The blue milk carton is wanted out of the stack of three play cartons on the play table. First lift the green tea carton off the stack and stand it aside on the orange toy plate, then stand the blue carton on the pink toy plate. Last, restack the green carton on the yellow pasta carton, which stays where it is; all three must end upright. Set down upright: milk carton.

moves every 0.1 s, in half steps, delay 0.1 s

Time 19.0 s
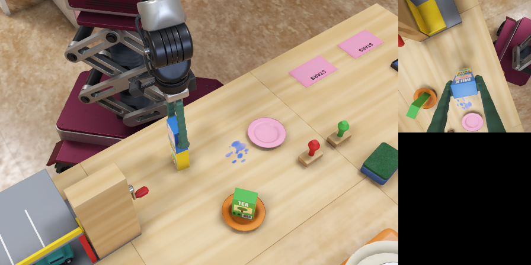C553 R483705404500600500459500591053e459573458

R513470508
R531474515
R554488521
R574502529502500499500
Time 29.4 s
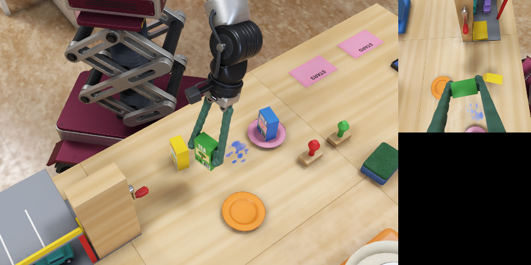C553 R498700386477594474427501569053e483579464

R439490555503536501500
R446498551501532502500
R455510541501528502500
R464520532503522501500
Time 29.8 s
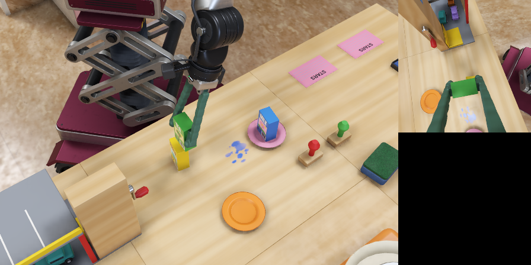C553 R485698399470594482451501587053e482572469

R477524519503514501500
R488520508500508500500
R495512504
hold
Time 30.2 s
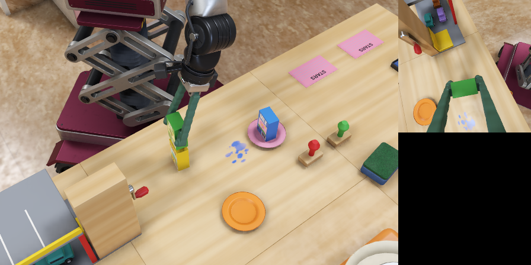C553 R481702403468594485459501591053e483573469

hold
hold
R498504501
R498508501
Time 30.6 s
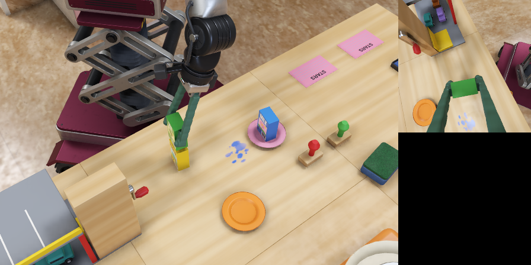C553 R481703403468594485459501591053e483573468

R498510501
R498510501
R498508501
R498504501
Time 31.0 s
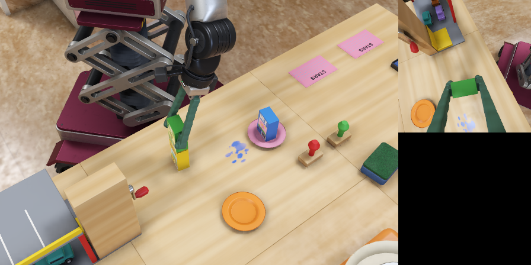C553 R481705403468594485459501591053e483575468

R498502501
R498504501
R498506501
R498498501
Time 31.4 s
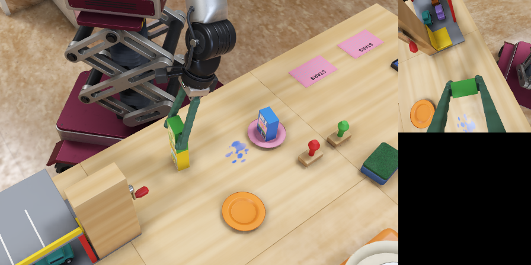C553 R481705403468594485459501591053e484575467

hold
hold
hold
hold
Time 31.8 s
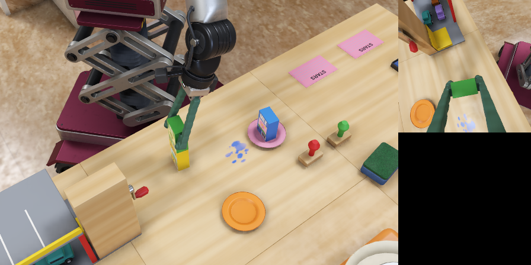C553 R481705403468594485459501591053e484575467

hold
R498500501500500500540
R496500501500500500540
R496498501500500500537
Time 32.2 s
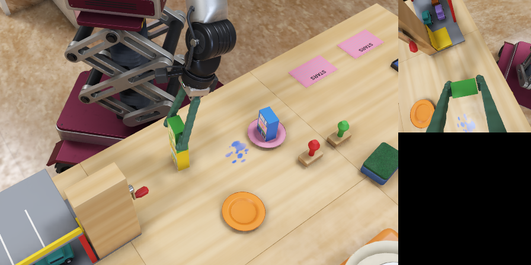C553 R481705403468594485459500591070e484575467

hold
hold
R497500499
hold
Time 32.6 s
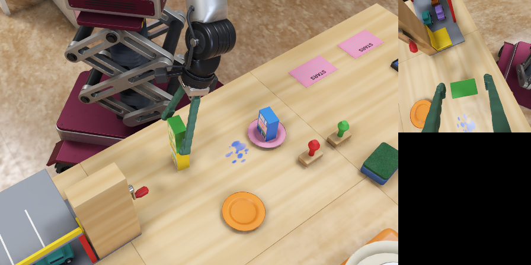C553 R481705403468594485459500591096e484575467

hold
R499486503
R501470502
R503450503
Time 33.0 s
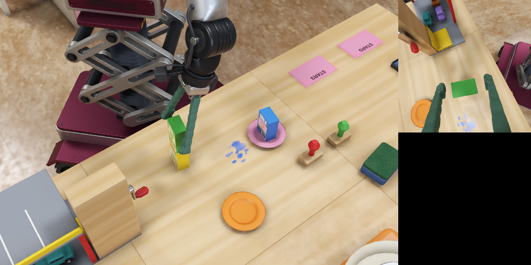C553 R481703403468594485459501591096e483575468

R503432503
R504418505
R503414503
R503426503
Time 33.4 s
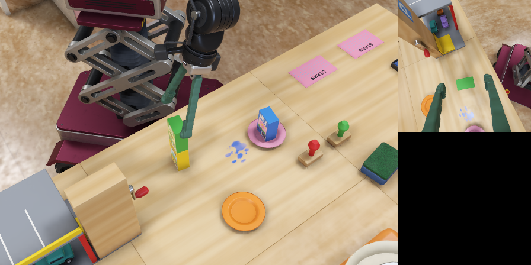C553 R482688403468594485459501591096e480567473

R501444502502500499500
R501460502
R498472501
R498486501
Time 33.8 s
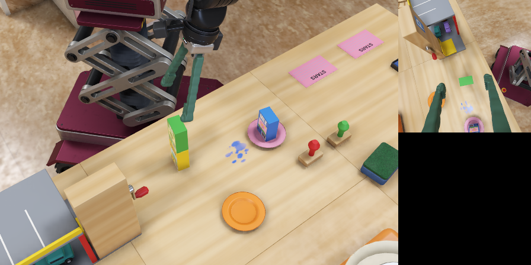C553 R483677404469594485459501591096e476560479

hold
hold
hold
hold
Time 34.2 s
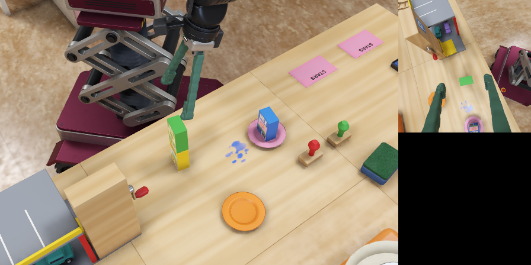C553 R483676404469594486459500591096e476560479

hold
hold
hold
hold
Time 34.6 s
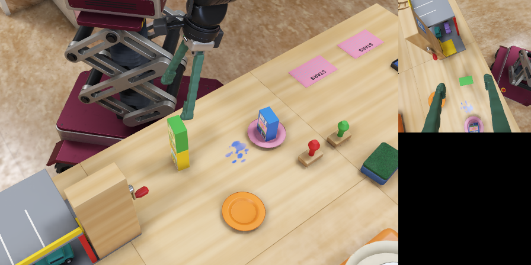C553 R483676404469594486459500591096e476560479

hold
hold
hold
hold
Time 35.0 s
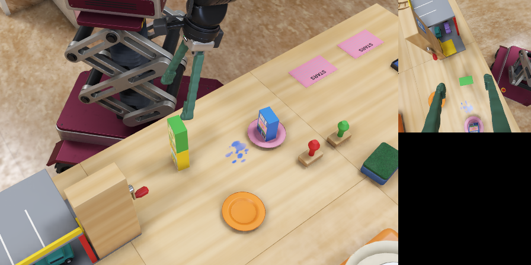C553 R483676404469594486459500591096e476560479

hold
hold
hold
hold
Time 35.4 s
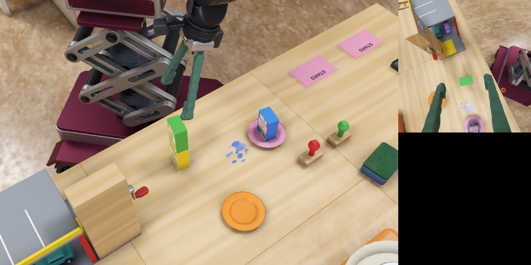C553 R483676404469594486459500591096e476560479

done
